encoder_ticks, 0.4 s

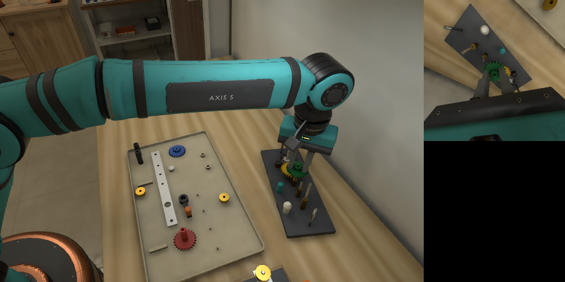R joints -2 28 69 0 83 -54, 934 24 893, -1 0 -100, -82 57 1, 22. Camera 674 -363 1381, 10 72 -69, 98 -18 -4
2030,2369,2828,2048,2997,1437,22

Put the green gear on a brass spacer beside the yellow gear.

2030,2370,2838,2045,2982,1443,0
